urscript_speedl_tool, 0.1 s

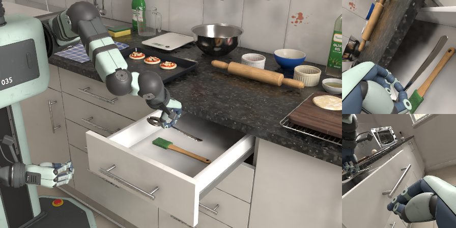R -275 611 876, 61 21 77, 78 0 -62, 0, tips 11 42 101, 17 37 103, 3 42 105, -10 42 102. L -2 551 989, -10 98 15, -62 5 -79, 0, tips 15 -31 90, 16 -44 91, 5 -37 54, -8 -36 48. Camera 1391, 0 46 89, 100 0 0

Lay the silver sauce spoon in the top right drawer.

speedl(in_tool([0.000, 0.000, 0.000, 0.00, 0.00, 0.00]), a=5) # right
rq_move(255) # right
set_thumb([0.000, 0.000, 0.000]) # right
set_index([0.000, 0.000, 0.000]) # right
set_middle([0.000, 0.000, 0.000]) # right
set_ring([0.000, 0.000, 0.000]) # right
speedl(in_tool([0.002, 0.014, 0.079, 0.00, 0.00, 0.00]), a=5) # left
rq_move(255) # left
set_thumb([0.000, 0.000, 0.000]) # left
set_index([0.000, 0.000, 0.000]) # left
set_middle([0.000, 0.000, 0.000]) # left
set_ring([0.000, 0.000, 0.000]) # left
